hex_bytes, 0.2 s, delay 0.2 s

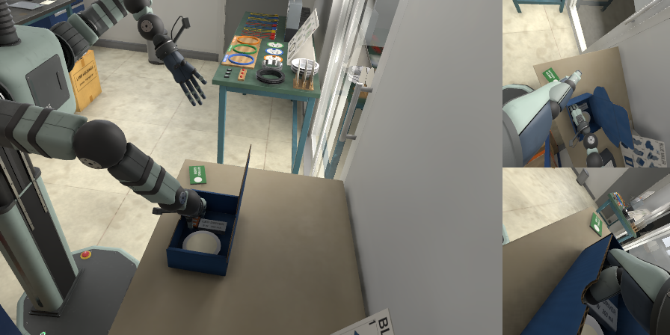R -111 793 708, 0 100 0, 13 0 99, 38, tips 12 14 105, 17 64 105, 3 64 105, -10 58 102. L -113 416 871, 62 23 -75, -19 -88 -43, 25, tips 46 -87 62, 23 -120 81, 4 -129 86, -15 -122 82. Base. Camera 1628, 6 62 78, 100 -9 0

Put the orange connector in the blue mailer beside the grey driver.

8008008008008008005C47FF7B87FF8008498008008437FF80085A800800800800800800800B11800800800800800800800800800800800800800800800
